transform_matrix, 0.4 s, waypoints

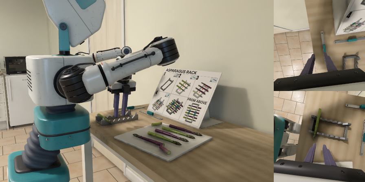R 326 40 70, -2 19 -98, 100 8 0, 31. L 523 340 111, 0 0 -100, 6 -100 0, 39. Base. Camera -143 -948 376, 49 85 -18, 87 -50 0
right matrix: -0.075 0.997 -0.017 0.326 0.980 0.077 0.186 0.040 0.187 -0.003 -0.982 0.070; gripper: 0.031
left matrix: 0.998 0.065 -0.005 0.523 0.065 -0.998 0.004 0.340 -0.004 -0.004 -1.000 0.111; gripper: 0.039
base: 0.000 0.000 0.000

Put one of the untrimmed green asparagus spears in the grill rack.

right matrix: -0.137 0.990 -0.018 0.356 0.984 0.138 0.110 -0.062 0.112 -0.002 -0.994 0.070; gripper: 0.036
left matrix: 0.998 0.065 -0.005 0.523 0.065 -0.998 0.005 0.340 -0.004 -0.005 -1.000 0.111
